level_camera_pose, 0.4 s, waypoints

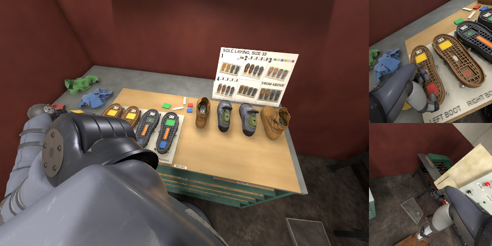R 561 278 -106, 0 100 0, 94 0 34, 96, tips 15 -12 123, 21 106 124, 4 106 125, -13 107 122, -28 104 102. L -439 578 384, 20 96 -19, -21 -15 -97, 22, tips 17 -21 106, 17 -72 108, 7 -43 74, -10 -41 66, -22 -40 59. Base. Head 45 53. Camera 642, 0 80 60, 100 0 0
R640569224500600500594500534096t500500500i500500500m500500500r500500500l500500500 L390645346520596481479485403022t500500500i500500500m500500500r500500500l500500500 B500500500 E500500

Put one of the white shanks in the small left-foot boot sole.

R640569224500600499594500535096 L393639348520596481479485403021t500499500r500500499l500501501
